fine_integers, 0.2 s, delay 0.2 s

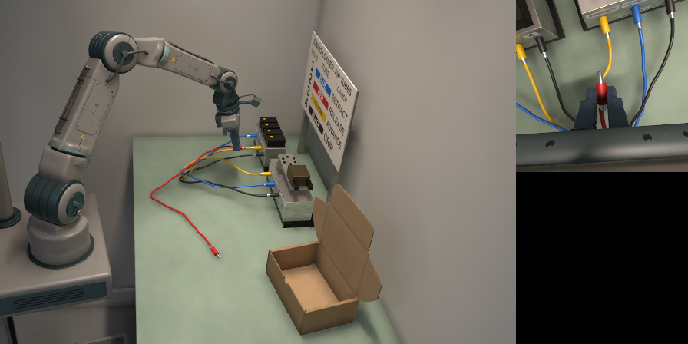R 604 227 1000, 25 -10 -96, -35 -94 0, 11. Base. Camera 66 -1159 1913, 34 76 -56, 93 -34 10
60407,22686,99953,30134,-5426,4100,1146,0,0,0

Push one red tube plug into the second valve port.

64993,33274,97400,30602,-3527,4262,8,-1,0,1
